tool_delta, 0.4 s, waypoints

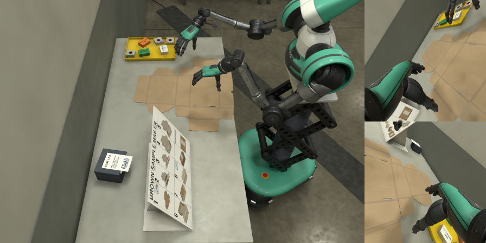R 27 1093 1405, -15 98 -15, -68 -21 -70, 96, tips 15 -12 123, 21 106 124, 4 106 125, -13 107 122, -28 104 102. L 117 1028 1067, -12 99 -10, 91 7 -41, 96, tips 15 12 123, 21 -106 124, 4 -106 125, -13 -107 122, -28 -104 102. Base. Camera 1208, 0 77 63, 100 0 0

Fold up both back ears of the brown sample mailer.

R500500500500501502500t500500500 L526444537508499554500t500500500 B500500500
